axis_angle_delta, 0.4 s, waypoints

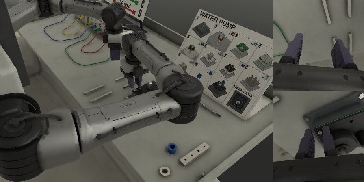R 497 23 84, 0 0 -100, 97 -23 0, 19. L 520 194 126, 0 1 -100, -50 -87 0, 61. Base. Camera 31 -610 687, 47 62 -64, 80 -59 1

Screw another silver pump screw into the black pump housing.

right position: -1.1 -8.3 4.0; rotation: -0.02 1.00 -0.06 0.2; gripper: 2.3
left position: 0.1 -0.1 0.0; rotation: 0.89 -0.27 0.37 0.1
base: 0.0 0.0 0.0
